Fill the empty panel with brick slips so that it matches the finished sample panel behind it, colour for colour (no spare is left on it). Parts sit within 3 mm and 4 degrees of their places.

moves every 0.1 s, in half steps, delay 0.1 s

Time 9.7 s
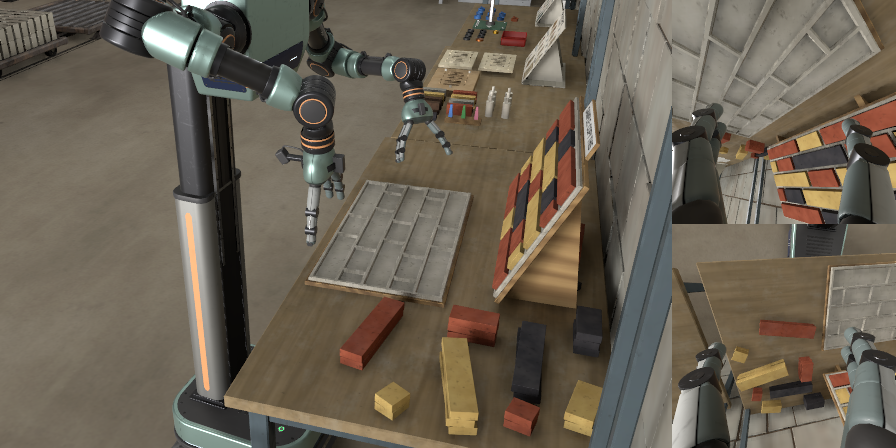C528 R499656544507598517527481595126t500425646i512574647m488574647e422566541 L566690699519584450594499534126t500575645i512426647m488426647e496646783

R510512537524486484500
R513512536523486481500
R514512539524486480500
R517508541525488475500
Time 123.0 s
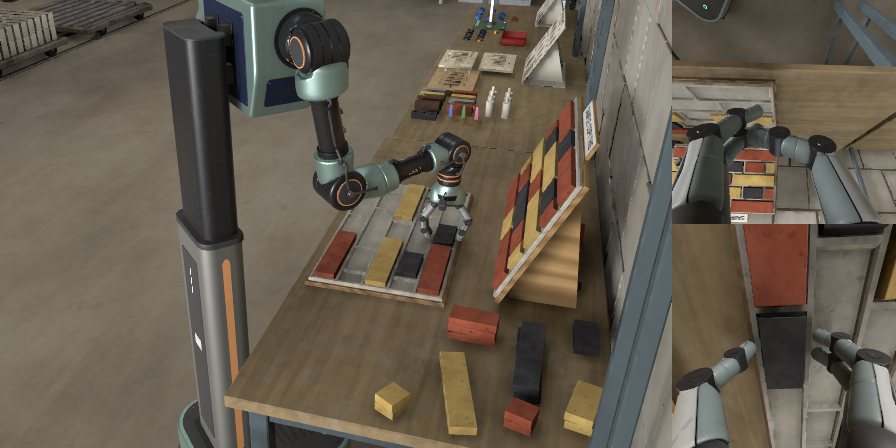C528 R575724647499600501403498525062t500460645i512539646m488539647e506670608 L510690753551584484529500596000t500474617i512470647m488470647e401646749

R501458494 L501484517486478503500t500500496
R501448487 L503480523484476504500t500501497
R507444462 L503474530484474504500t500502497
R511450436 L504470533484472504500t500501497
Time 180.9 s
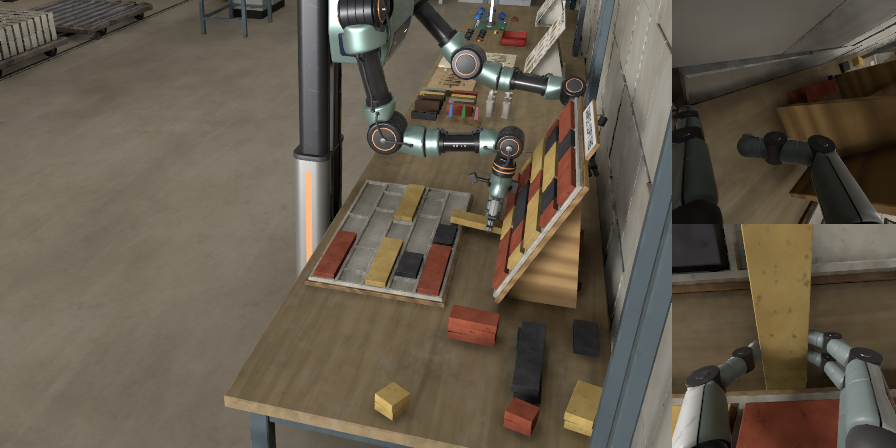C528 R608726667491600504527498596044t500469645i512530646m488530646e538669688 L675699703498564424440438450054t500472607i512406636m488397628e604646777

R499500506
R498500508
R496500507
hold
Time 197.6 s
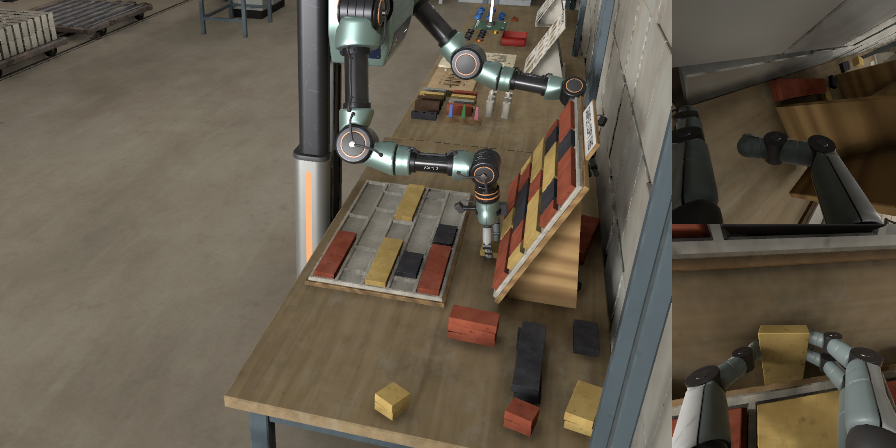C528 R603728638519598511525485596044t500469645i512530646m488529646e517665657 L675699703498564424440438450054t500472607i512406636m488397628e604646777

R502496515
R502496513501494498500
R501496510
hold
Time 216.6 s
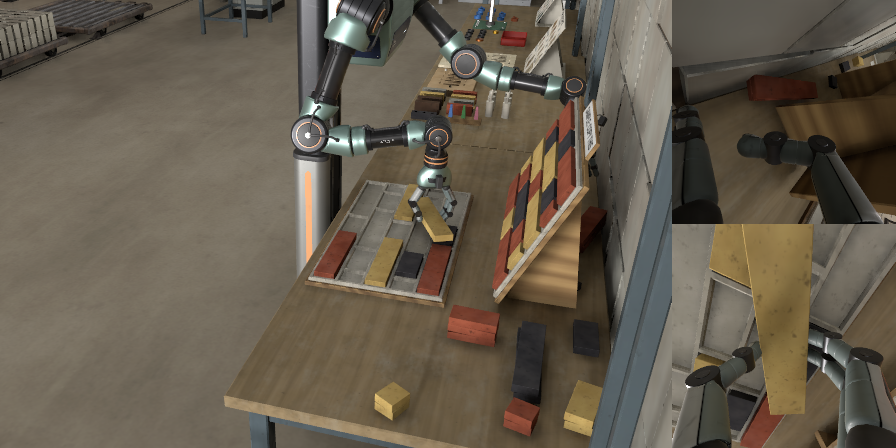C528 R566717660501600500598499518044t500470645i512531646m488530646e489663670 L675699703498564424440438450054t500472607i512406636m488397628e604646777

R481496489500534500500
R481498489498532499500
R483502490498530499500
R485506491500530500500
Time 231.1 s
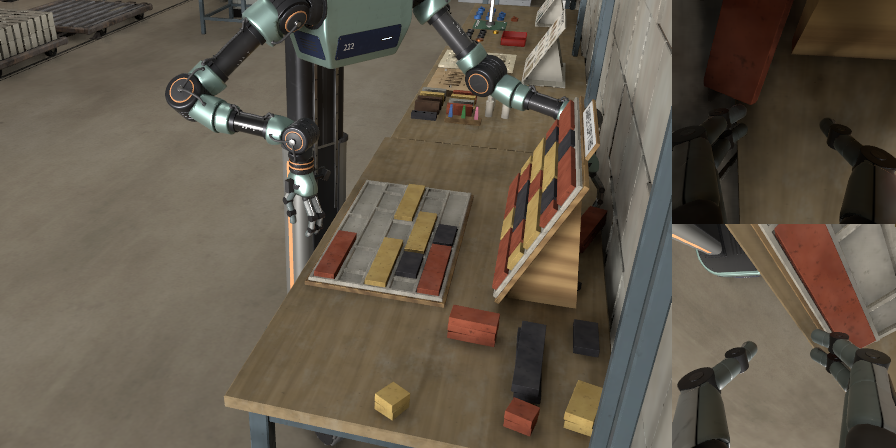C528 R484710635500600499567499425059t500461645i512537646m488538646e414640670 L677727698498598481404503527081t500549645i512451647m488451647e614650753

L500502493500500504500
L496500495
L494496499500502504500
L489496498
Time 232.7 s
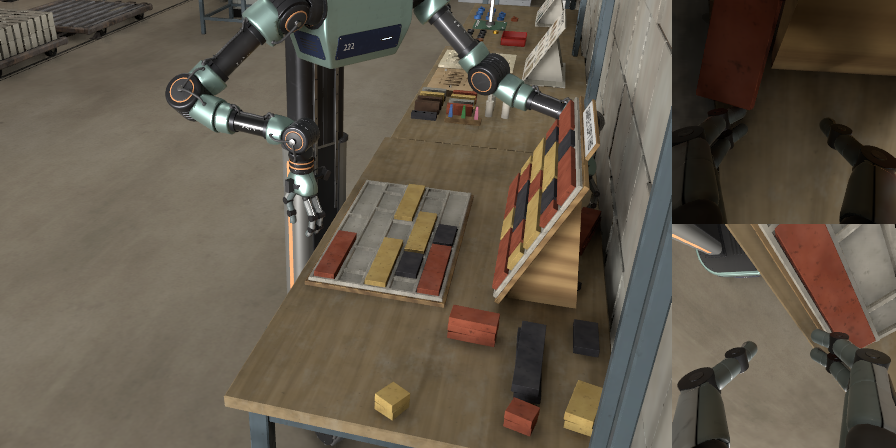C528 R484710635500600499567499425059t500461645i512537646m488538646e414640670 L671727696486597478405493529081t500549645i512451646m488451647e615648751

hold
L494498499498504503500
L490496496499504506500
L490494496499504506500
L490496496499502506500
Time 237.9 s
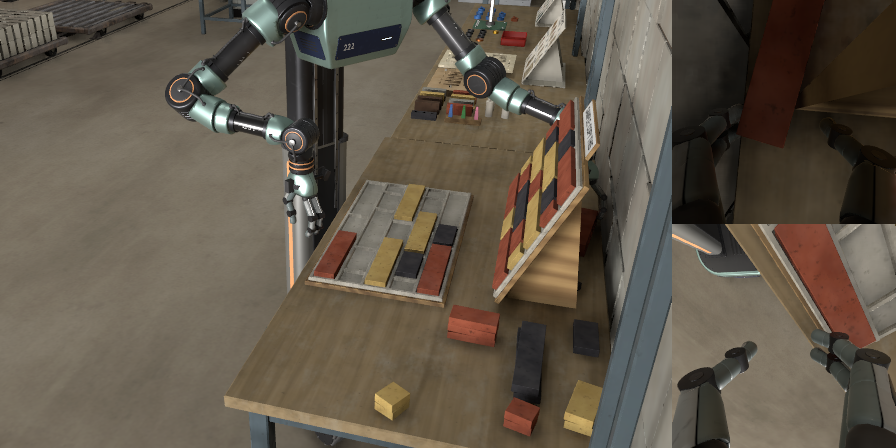C528 R484710635501600499567499425059t500461645i512537646m488538646e413640670 L674728684498591458403509524083t500549645i512451647m488446646e612651752

Lm500512500
L496502507501504503500m500513500
L499500506502510504500i500502499m500514500
L501498503502514504500
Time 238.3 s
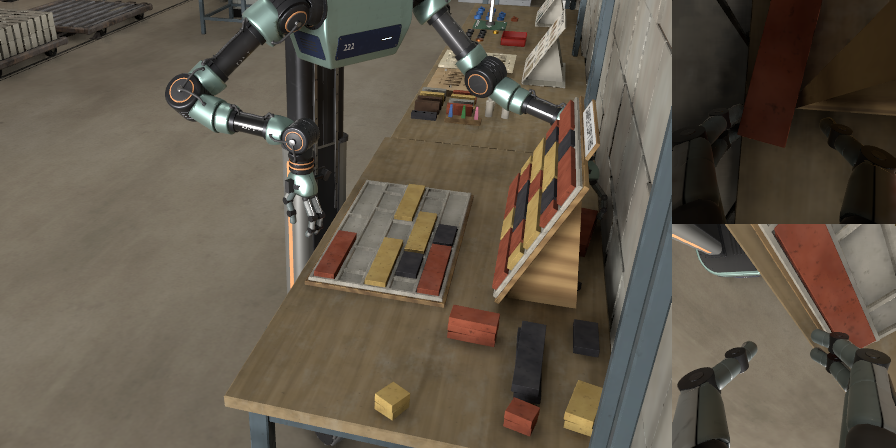C528 R484710635500600499567499425059t500461645i512537646m488538646e414640670 L675728684497591458404509526082t500549645i512451647m488448646e612650752

L502496501501516503500i500501500m500514501
Lm500513501
Li500499501
hold
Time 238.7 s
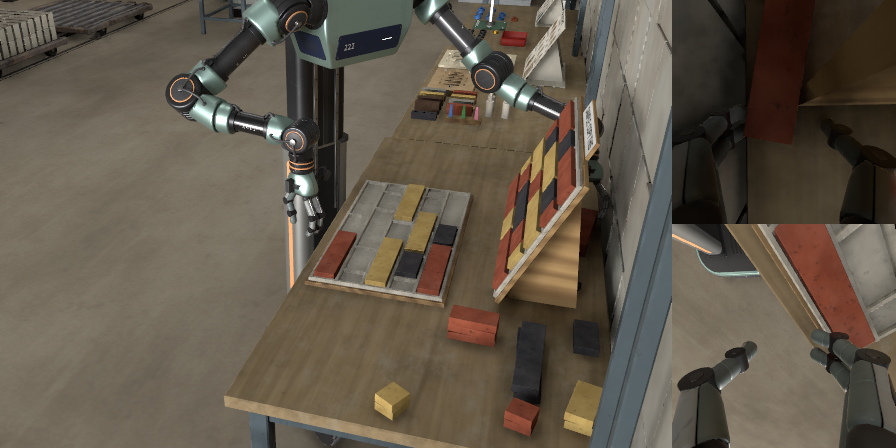C528 R484710635500600499567499425059t500461645i512537646m488538646e414640670 L676728684493591459406508534079t500549645i512452646m488453646e616646748

Lm500509500
L493500500
L490502496m500508500
L490504494
L490502494
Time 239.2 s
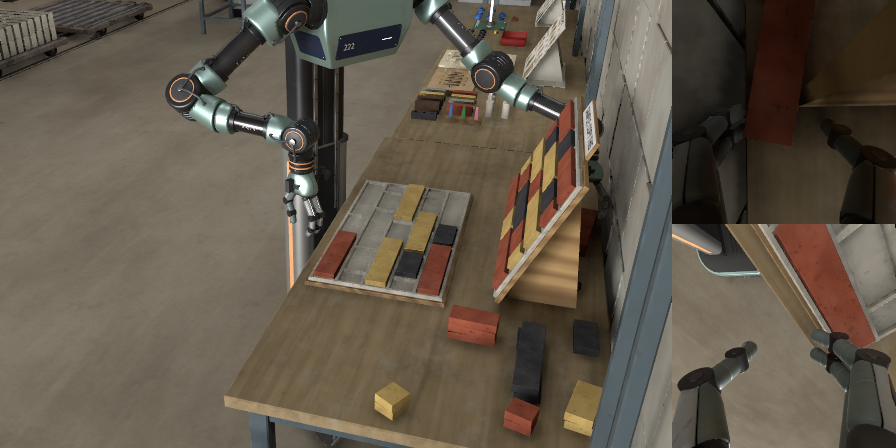C528 R484710635500600499567499425059t500461645i512537646m488538646e414640670 L676728683493591459406508534080t500549645i512451647m488453647e616645748

hold
Lm500507500
hold
Lt500493500i500508499m500499500
Lt500479501i500518500
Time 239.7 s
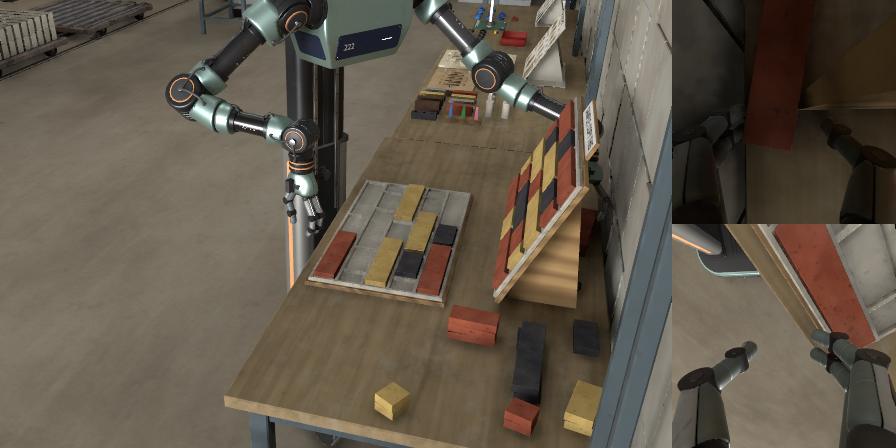C528 R484710635500600499567499425059t500461645i512537646m488538646e414640670 L675728683493591459406508534080t500549645i512452647m488453647e616645747

Lt500479501i500513502
Lt500475497i500508500m500509500
Lt500476495i500516500m500517501
Lt500477494m500511503
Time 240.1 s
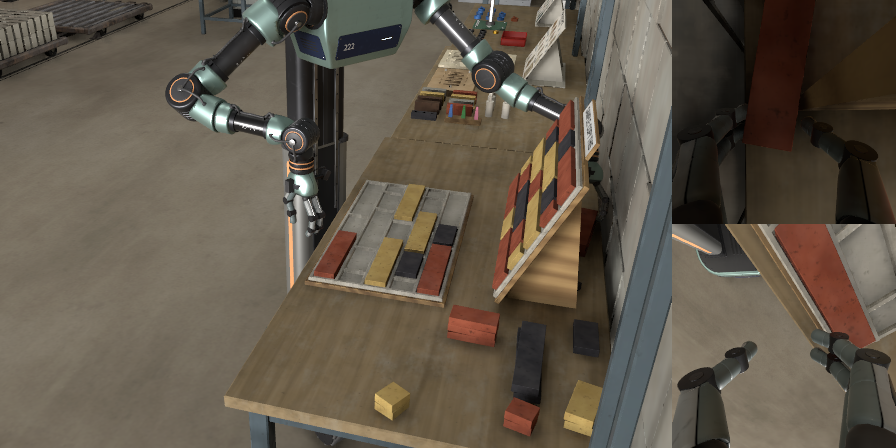C528 R484710635500600499567499425059t500461645i512537646m488538646e413640670 L675728682493591459406508534051t500524645i512457648m488453647e616645747

L493500503t500480494
Lt500480493i500516499m500511503
Li500519498m500514501
Lt500484494m500515501
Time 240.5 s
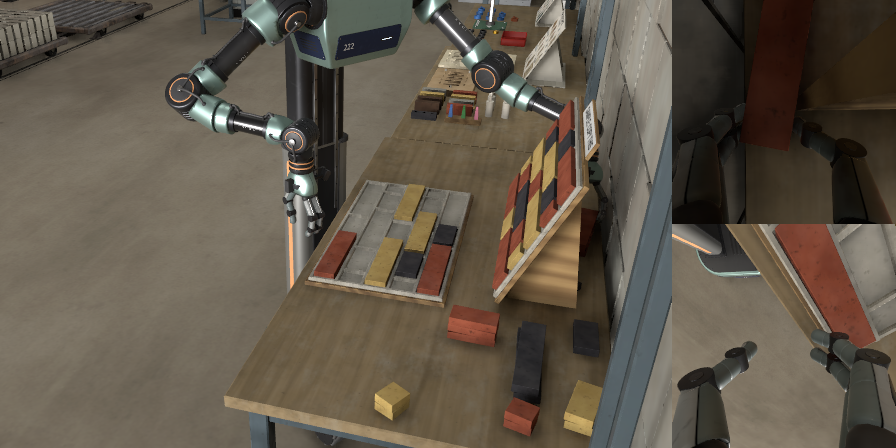C528 R484710635501600499567499425059t500461645i512537646m488538646e413640670 L675728683493591459406508534044t500515644i512455649m488453650e616645747

Lt500485494i500521498
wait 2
L495500504
L498498508
L499498513502498501500
L500498516502496501500
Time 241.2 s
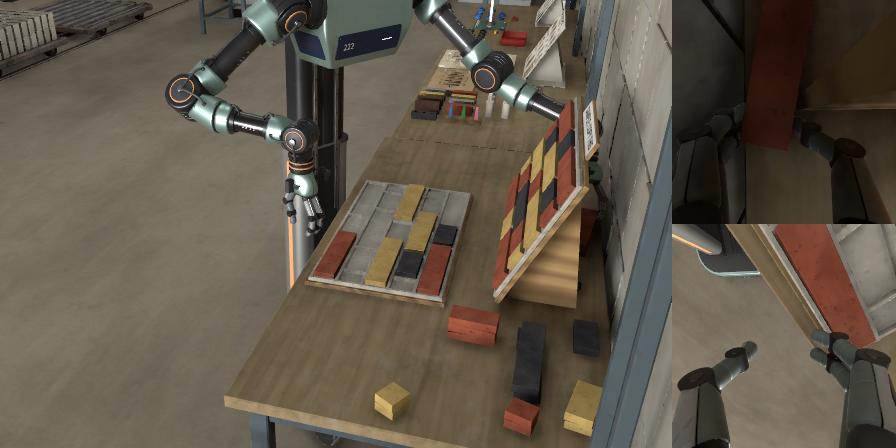C528 R484710635500600499567499425059t500461645i512537646m488538646e414640670 L675728683493591459406508534043t500515644i512455649m488454651e616645747

L500496519
L501496522500496500500
L502496520500496500500
L502496520500496500500
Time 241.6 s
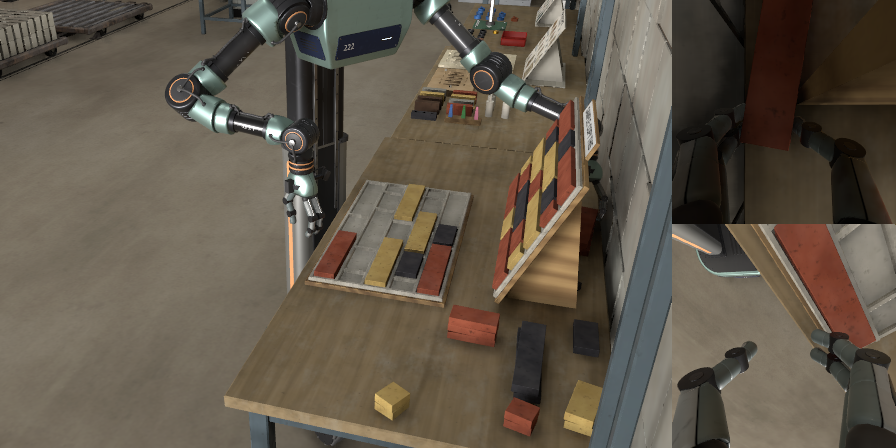C528 R484710635500600499567499425059t500461645i512537646m488538646e413640670 L675728685494591460406508532043t500515645i512455649m488455651e615647750

L503496518500496500500
L503498518
L501498517500498500500
L501498517500498500500
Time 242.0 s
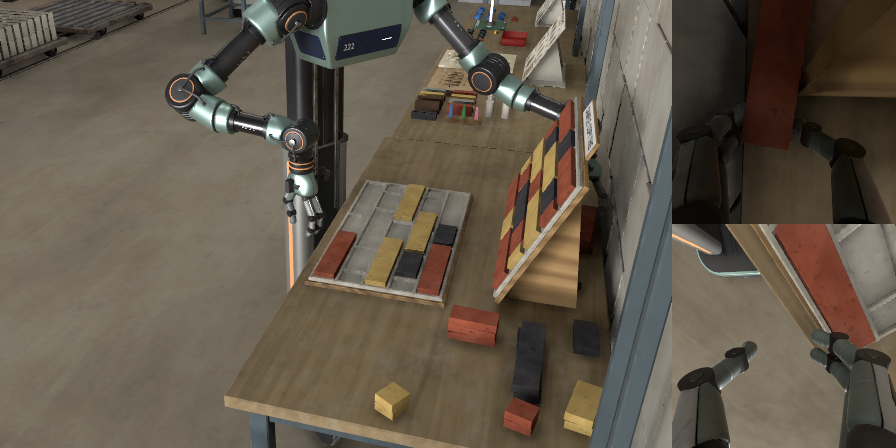C528 R484710635500600499567499425059t500461645i512537646m488538646e413640670 L676728688495591459405507529043t500515645i512455649m488455651e615648752

L503498518500496500500
L502498515
L504496516500498500500
L504496516500498500500
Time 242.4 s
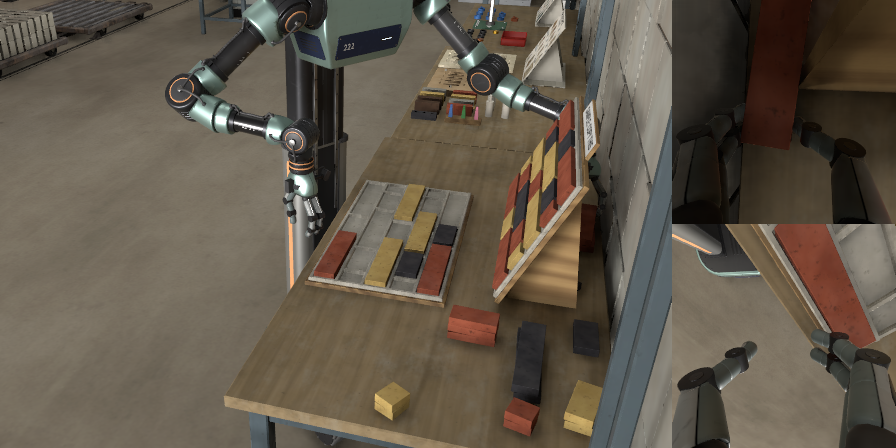C528 R484710635500600499567499425059t500461645i512537646m488538646e413640670 L677728690495591459404507528043t500515645i512455649m488455651e615649754

L504498516
L502498515500498500500
L502498515
L502498515501496498500
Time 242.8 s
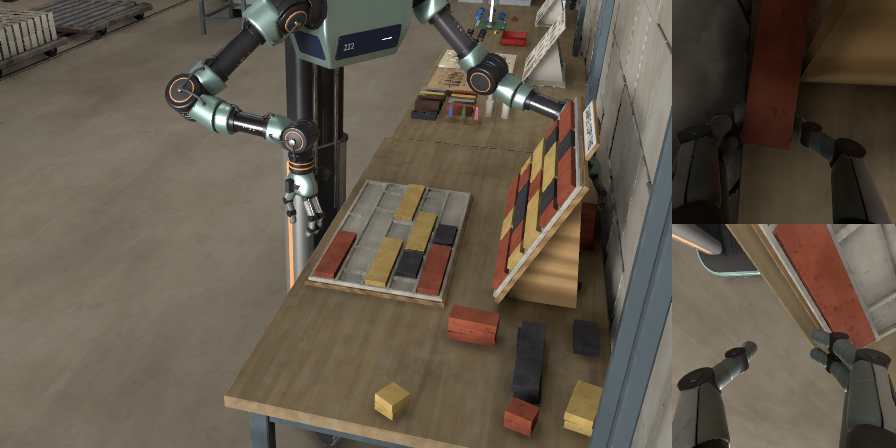C528 R484710635500600499567499425059t500461645i512537646m488538646e414640670 L677728692495591459404507526043t500515645i512455649m488455651e615650756

L502498515
L502498515
hold
hold
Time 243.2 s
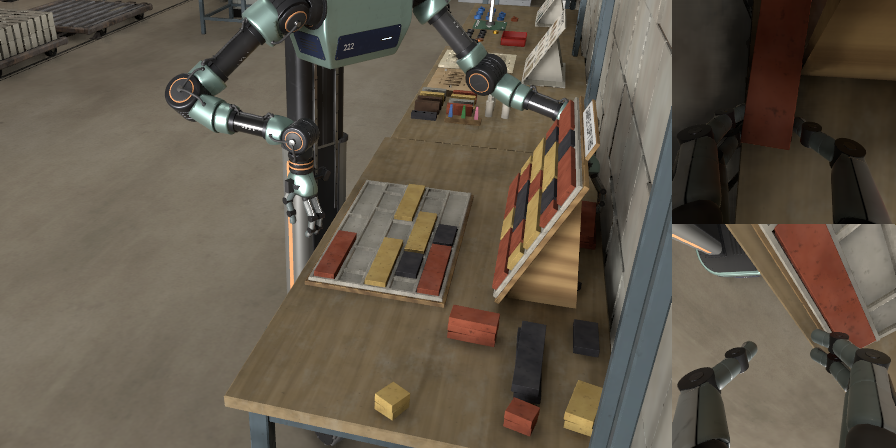C528 R484710635501600499567499425059t500461645i512537646m488538646e414640670 L678728694497591459403507525043t500515645i512455649m488455651e614651758

hold
L504498512
L506498520500498500500
L510498530
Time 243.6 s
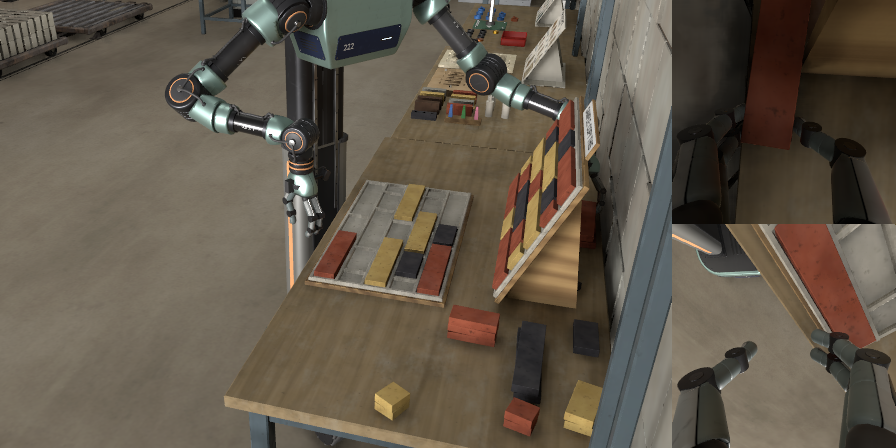C528 R484710635501600499567499425059t500461645i512537646m488538646e414640670 L678728695496591459403507525043t500515645i512455649m488455651e614651759

L512500538500498500500
L515500549
L516498559501496498500
L516498562
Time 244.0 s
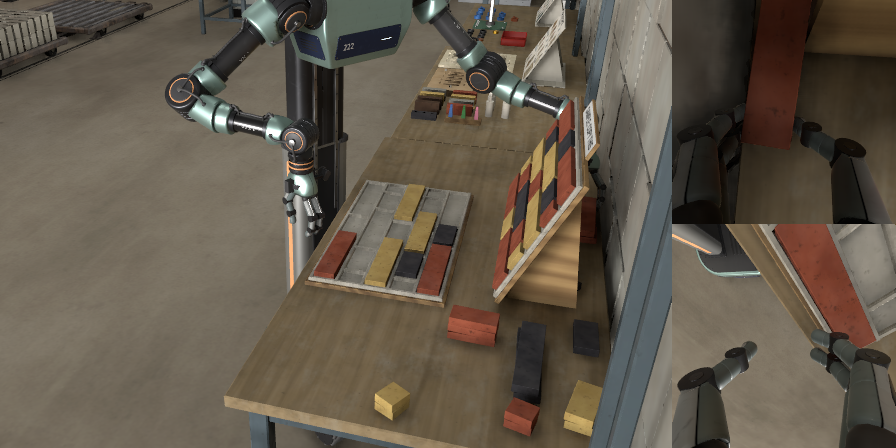C528 R484710635501600499567499425059t500461645i512537646m488538646e414640670 L680728703497591459403507523043t500515645i512455649m488455651e615651763

L517498560500496500500
L518498558
L517500560
L515498560499496497500
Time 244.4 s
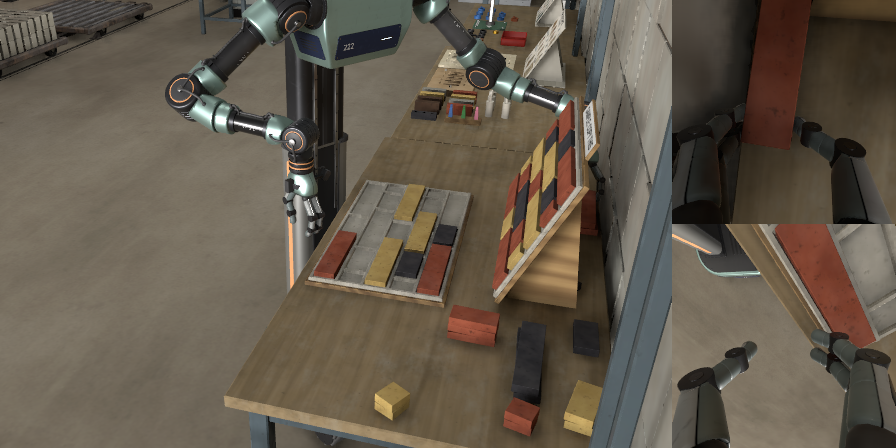C528 R484710635501600499567499425059t500461645i512537646m488538646e414640670 L684728714497591459403507521043t500516645i512455649m488455651e616651771

L512498561
L509498562500494500500
L507496558500492500500
L503496537
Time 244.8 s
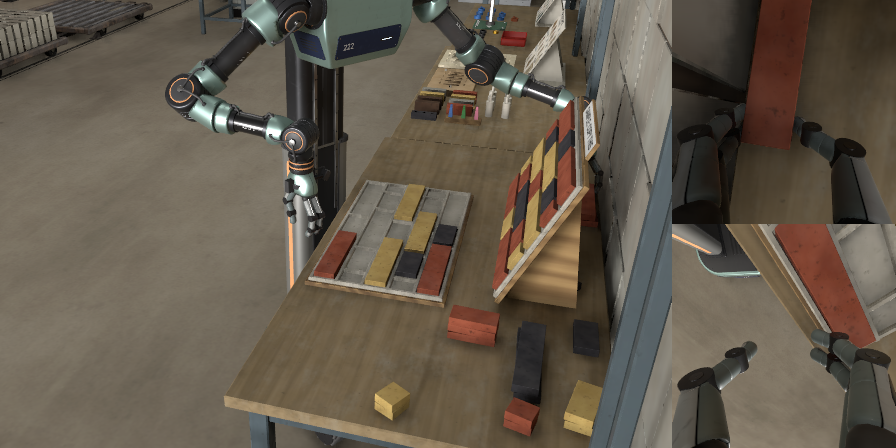C528 R484710635501600499567499425059t500461645i512537646m488538646e414640670 L686728726499591459402507518043t500516645i512455649m488455651e617650780

hold
L501496503
hold
L500496504
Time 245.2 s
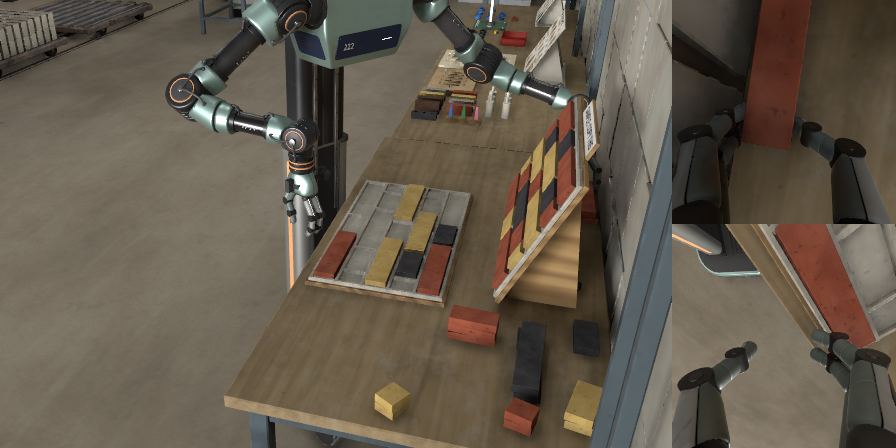C528 R484710635500600499567499425059t500461645i512537646m488538646e414640670 L686728729500591459402507516043t500516645i512455649m488455651e616649784

L497498512500496500500
L495498520500494500500
L491498530500492500500
L485498536501490498500
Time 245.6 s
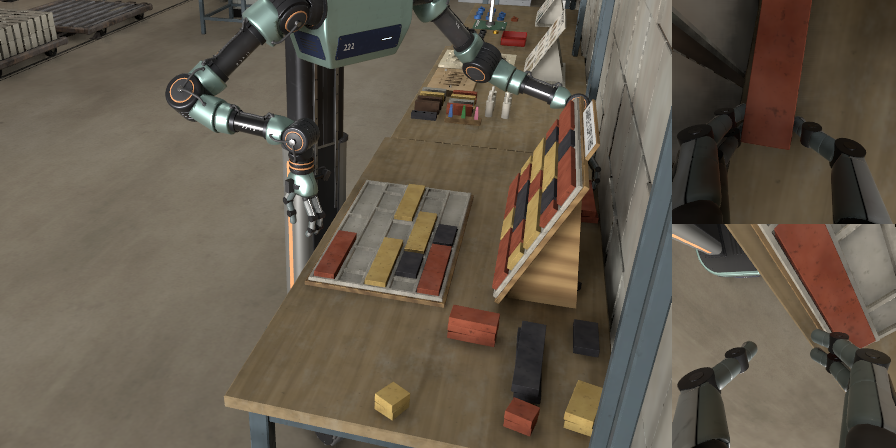C528 R484710635500600499567499425059t500461645i512537646m488538646e414640670 L686728731501591459401507514043t500516645i512455649m488455651e616649786

L480498544501484498500
L474498547500480500500
L465498546500476500500
L458498542500472500500
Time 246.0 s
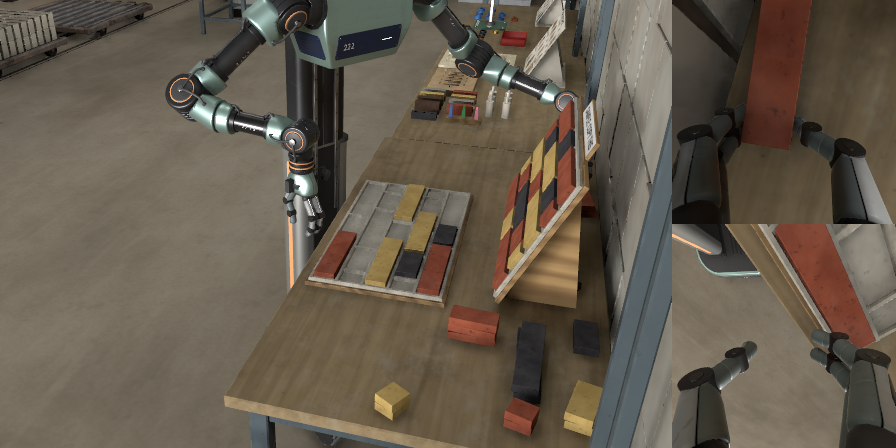C528 R484710635500600499567499425059t500461645i512537646m488538646e414640670 L683728738505591460400507504043t500516645i512455649m488455651e612649797

L451498534500470500500
L447498529500468500500
L443498524500468500500
L442498518498468499500
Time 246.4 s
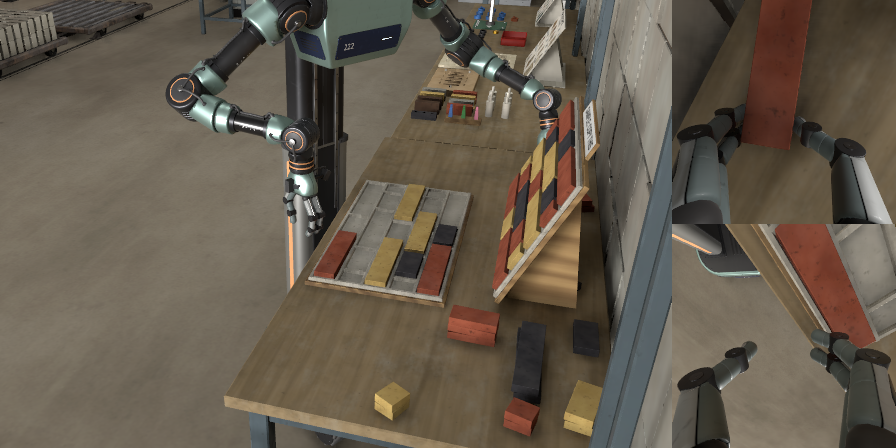C528 R484710635500600499567499425059t500461645i512537646m488538646e414640670 L672728746515591462402508481043t500516645i512455649m488455651e606645812

L443498517497468501500
L444498515499468502500
L447498514500468500500
L445498513500470500500
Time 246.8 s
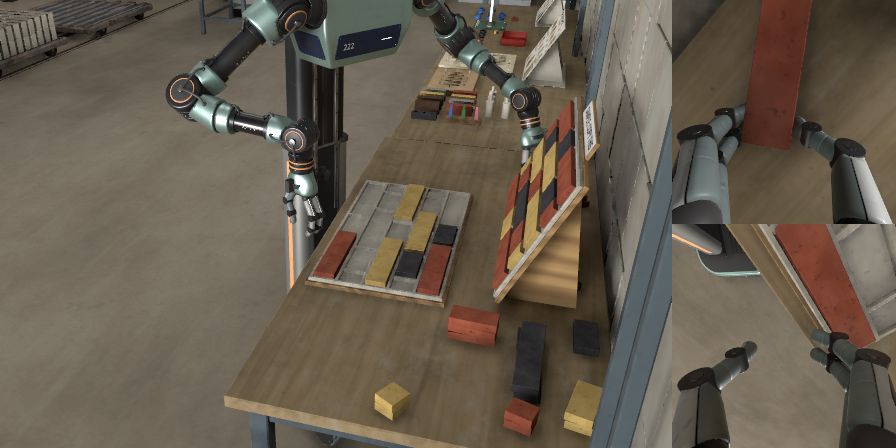C528 R484710635500600499567499425059t500461645i512537646m488538646e414640670 L661728749523591466409507459043t500516645i512455649m488455651e601641822

L445498513500472500500
L444498511500472500500
L443498509500470500500
L444498511500472500500
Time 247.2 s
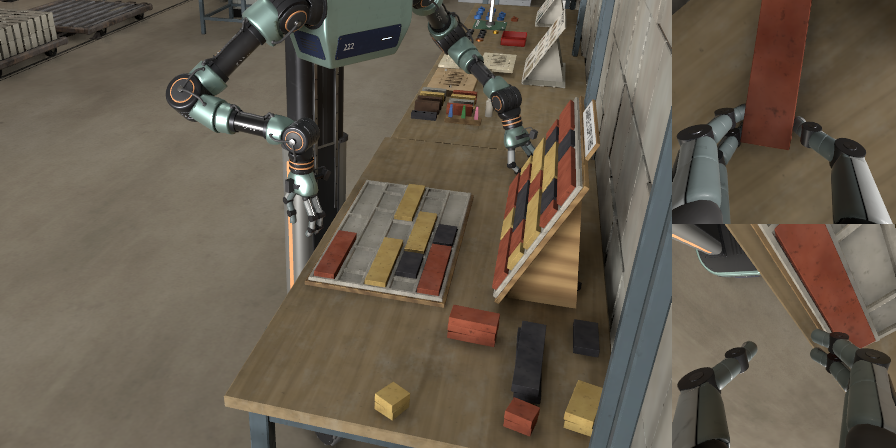C528 R484710635500600499567499425059t500461645i512537646m488538646e414641670 L650728751530591471419508441043t500516645i512455649m488455651e595639828

L443498509500472500500
L443498505500474500500
L442500502500474500500
L442500502500476500500
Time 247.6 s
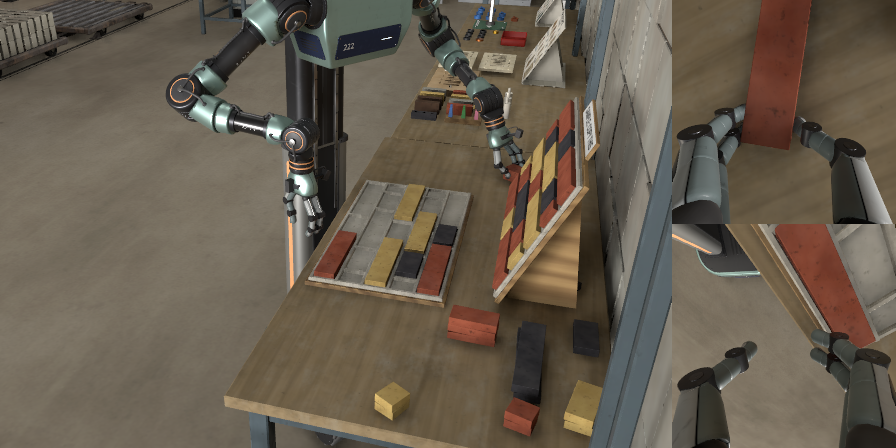C528 R484710635500600499567499425059t500461645i512537646m488538646e414641670 L638728752535591478432508427043t500516645i512455649m488455651e586642830

L444500503500476500500
L444500503500476500500
L444500503500476500500
L444500503502478501500
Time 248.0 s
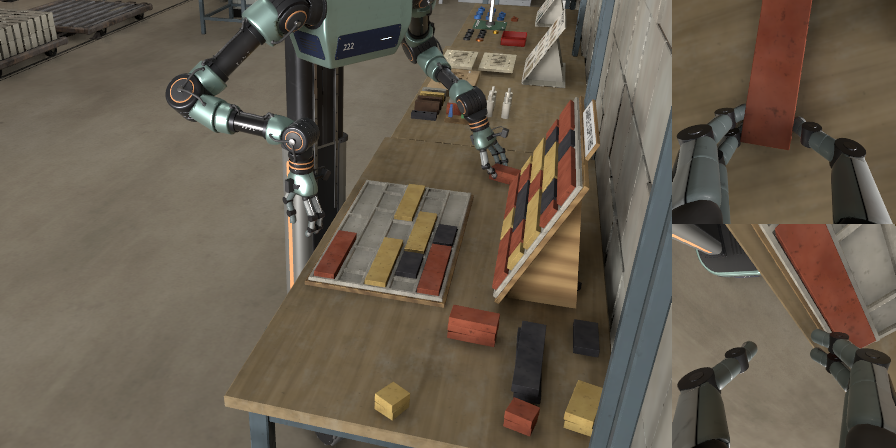C528 R484710635500600499567499425059t500461645i512537646m488538646e414641670 L627728752538591484446507416043t500516645i512455649m488455651e572647829

L445500502502480501500
L445500502500482500500
L451500503500484500500
L458500503499488502500
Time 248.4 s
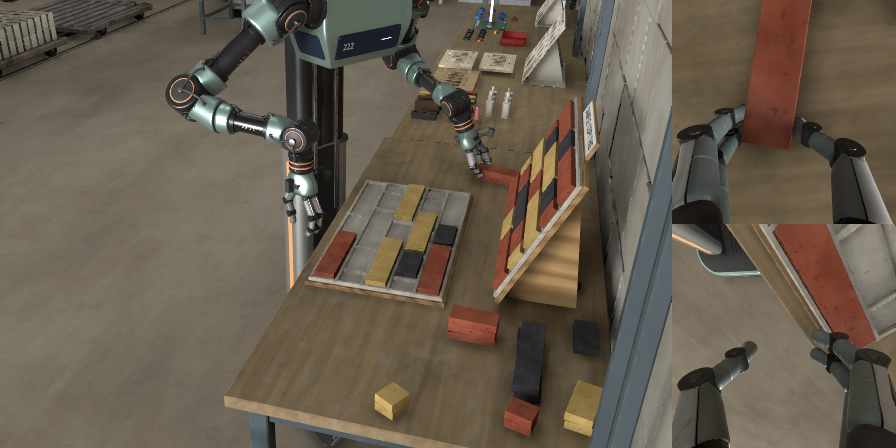C528 R484710635500600499567499425059t500461645i512537646m488538646e414641670 L617728753540591489457508410043t500516645i512455649m488455651e555652824

L468500502500492500500
L476500502500494500500
L487500502
L495500501
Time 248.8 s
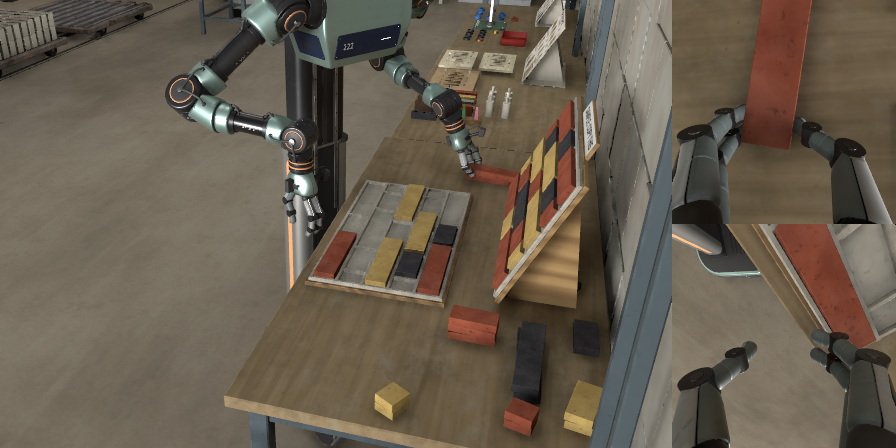C528 R484710635501600499567499425059t500461645i512537646m488538646e414641670 L610728753541591491464507407043t500516645i512455649m488455651e544652821

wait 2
Lt500492497i500510500m500507500
Lt500499500i500500501m500500501
Lt500502500i500498500m500498500
Lt500503500i500498500m500498501
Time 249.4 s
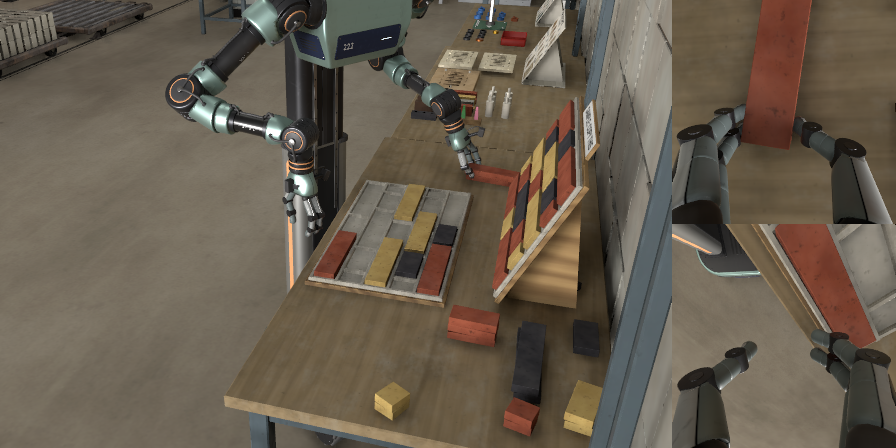C528 R484710635501600499567499425059t500461645i512537646m488538646e414640670 L610728753541591491464507407045t500516645i512454649m488454651e543652821

Lt500504500i500497500m500497501
Lt500513500i500492499m500488500
Lt500528501i500482499m500481498
Lt500537500i500480498m500480496
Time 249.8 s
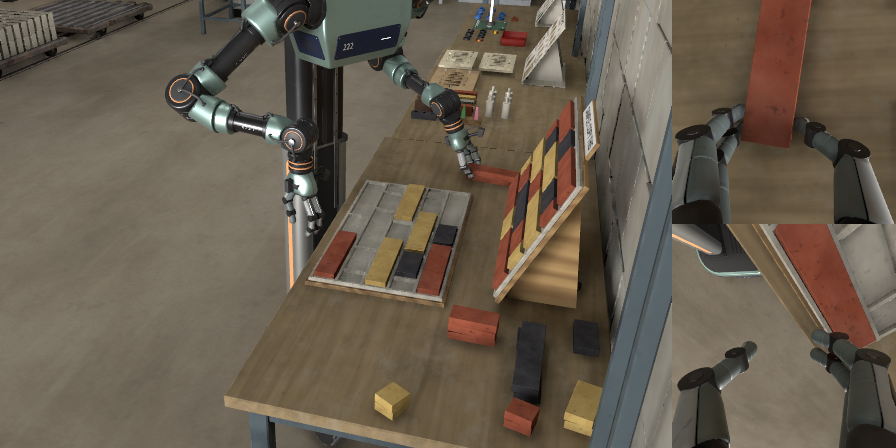C528 R484710635501600499567499425059t500461645i512537646m488538646e414640670 L610728753540591492464507407055t500522645i512450649m488449652e543652820

Lt500530500i500486498m500485496
Li500496498
Li500502499m500495498
Li500505500
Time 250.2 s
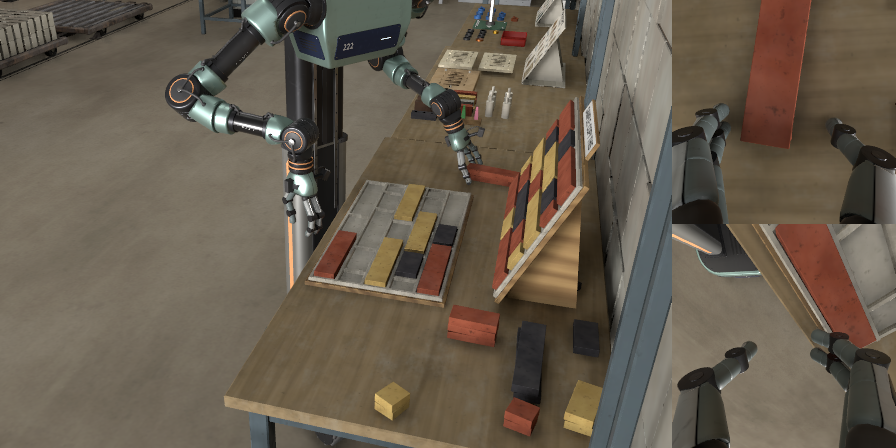C528 R484710635501600499567499425059t500461645i512537646m488538646e414640670 L610728753540591492464507407110t500558646i512432647m488429648e543652820

Li500505500m500498499
Li500506500m500501499
Lm500503500
Lm500505500
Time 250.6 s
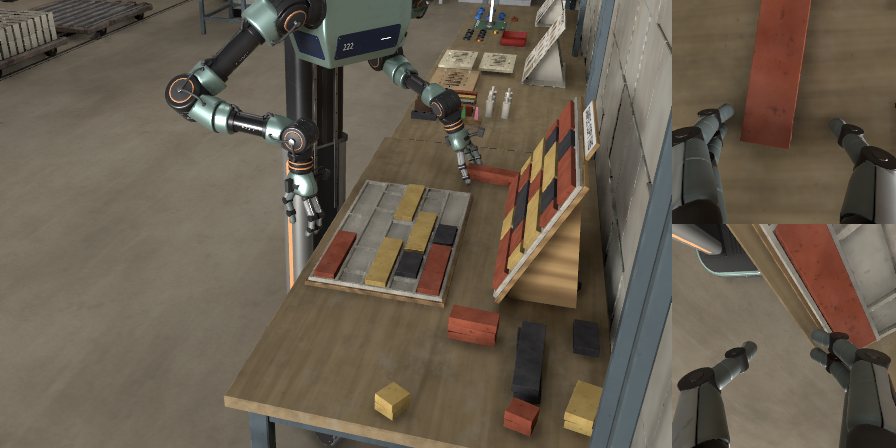C528 R484710635501600499567499425059t500461645i512537646m488538646e414640670 L610728753540591492464507407110t500560646i512438647m488427647e543652820

Lm500506500
L500502500m500506499
Lm500506499
Lm500506500
hold
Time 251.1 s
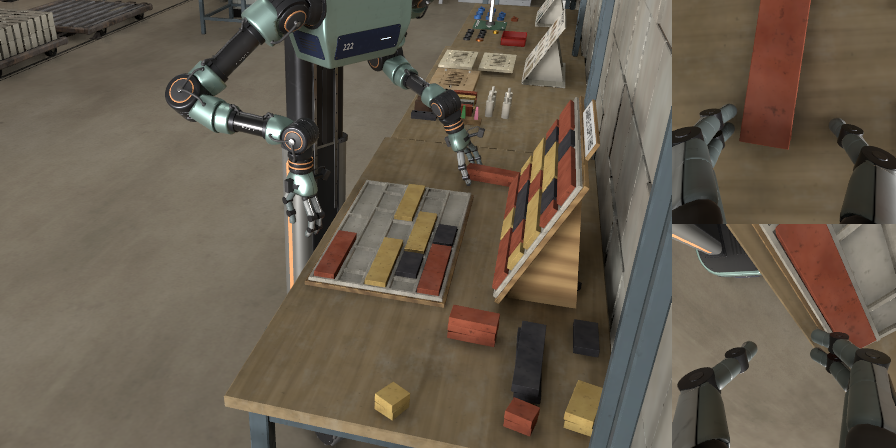C528 R484710635501600499567499425059t500461645i512537646m488538646e414640670 L610728753540591492464507407104t500560646i512441647m488436647e543653820

Lm500503500
L502496501
L500484500
L500470500
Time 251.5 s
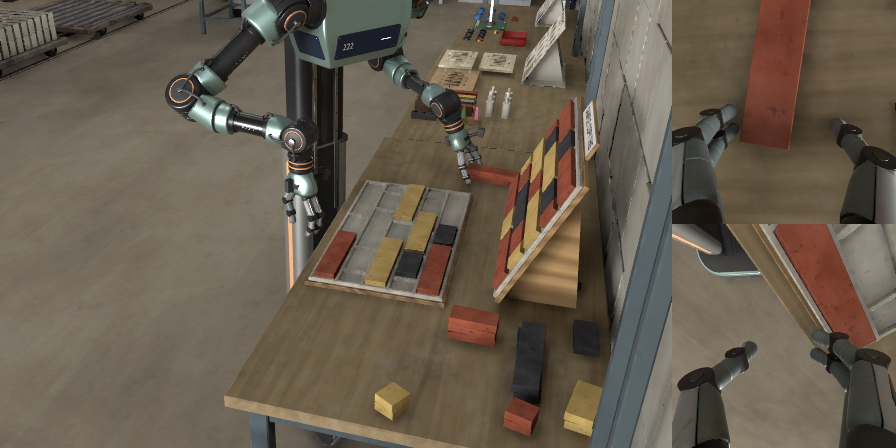C528 R484710635501600499567499425059t500461645i512537646m488538646e414640670 L610727753540591492464507407102t500560646i512441647m488441647e543652820

L497452501
L499438497
L512432477500506500500
L526430450502512501500
